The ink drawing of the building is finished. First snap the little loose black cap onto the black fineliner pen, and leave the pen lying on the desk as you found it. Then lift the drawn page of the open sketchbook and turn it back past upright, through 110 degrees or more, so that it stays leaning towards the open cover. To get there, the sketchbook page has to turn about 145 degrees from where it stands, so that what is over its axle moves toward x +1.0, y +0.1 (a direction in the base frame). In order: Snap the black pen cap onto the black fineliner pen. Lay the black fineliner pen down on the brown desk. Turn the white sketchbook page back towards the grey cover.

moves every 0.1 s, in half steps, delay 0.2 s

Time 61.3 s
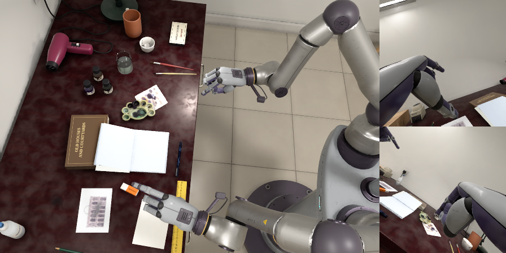C563 R530745415426567492433426492000t523549588i522552637m506536598r489531589 L485725315426551544557582501069t516511636i528388638m506464599r489469588

hold
hold
hold
hold
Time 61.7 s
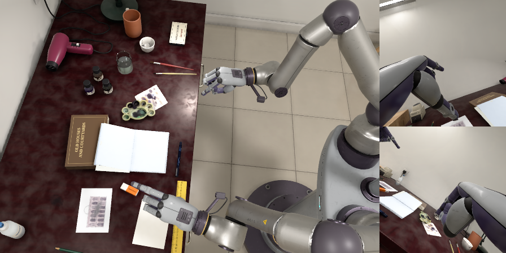C563 R530745415426567492433426492000t523549588i522552637m505536598r489531589 L485725315426551544558582501072t516513636i528386637m505464599r489469588

hold
hold
hold
hold
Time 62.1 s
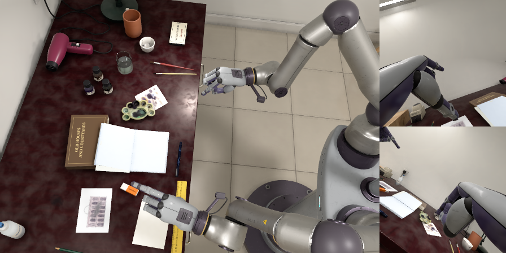C563 R530745415426567492433426492000t523549588i522552637m506536598r489531589 L485725315426551544558582501072t516513636i528385637m505464599r489469588

done
